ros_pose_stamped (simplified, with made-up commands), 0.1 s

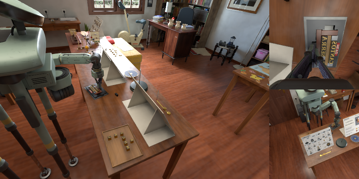R 482 259 43, 0 0 -100, -97 -24 0, 0. Base. Camera 307 -720 746, 37 71 -60, 90 -42 6
pose: {position: {x: 0.4818, y: 0.2590, z: 0.0429}, orientation: {x: -0.788, y: 0.615, z: -0.001, w: 0.000}}
gripper: {position: 0.0000}
base: {forward: 0.0000, left: 0.0000, turn_left: 0.000}

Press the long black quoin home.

pose: {position: {x: 0.4817, y: 0.2590, z: 0.0358}, orientation: {x: -0.788, y: 0.615, z: -0.001, w: 0.000}}
base: {forward: -0.0002, left: -0.0001, turn_left: 0.000}
